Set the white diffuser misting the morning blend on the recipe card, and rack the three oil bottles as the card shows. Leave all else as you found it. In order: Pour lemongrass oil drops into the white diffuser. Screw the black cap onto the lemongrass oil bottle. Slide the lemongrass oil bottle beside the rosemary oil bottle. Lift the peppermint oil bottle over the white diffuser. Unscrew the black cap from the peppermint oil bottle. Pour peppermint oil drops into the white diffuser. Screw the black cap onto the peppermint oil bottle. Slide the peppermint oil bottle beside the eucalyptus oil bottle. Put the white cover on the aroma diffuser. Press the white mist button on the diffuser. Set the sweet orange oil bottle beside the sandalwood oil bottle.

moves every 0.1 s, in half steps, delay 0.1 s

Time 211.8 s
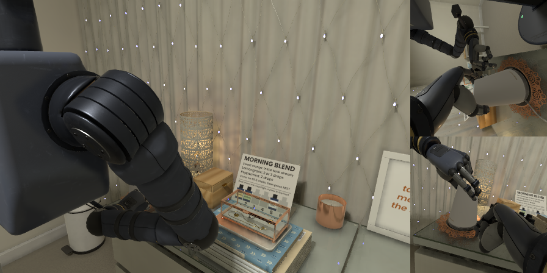C517 R435627454495571571561446558000t521544580i518548625m506544575r490540566l478539560e493590371 L433607476574566513480503598066t514494624i523412625m505413625r490457556l478458551e335527474

R500522522e489496514
R501514518
R499506516
R499502514
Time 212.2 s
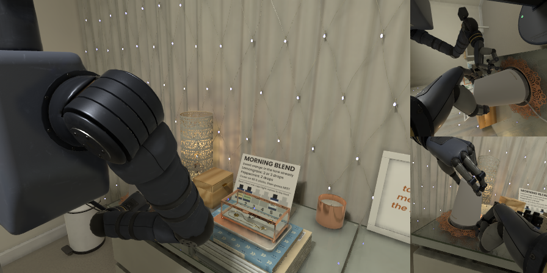C517 R435631458495571571561446558000t521544580i518548625m506544575r490540566l478539560e491590374 L433607476574566513480503598066t514494624i523412625m505413625r490457556l478458551e335526474

R500500512
R499500508i500499500
R499500508
Ri499502501 Lt504469496i499515500m501513498
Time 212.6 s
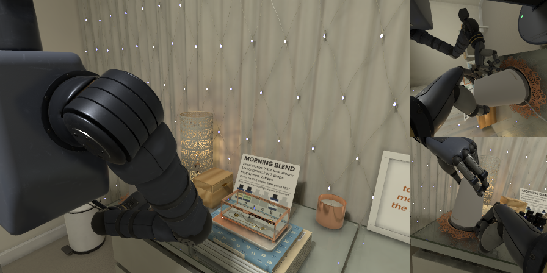C517 R435631460495571571561446558000t521544580i518545624m506544575r490540566l478539560e490590375 L433607476574566514480502598066t514494624i523412625m505414625r490457556l478458551e335526474

R500500498i499504501
R500498490
R502488478 Lt504466495i499517499m500514498
R502474468 Lt504465494i499518498m500515497
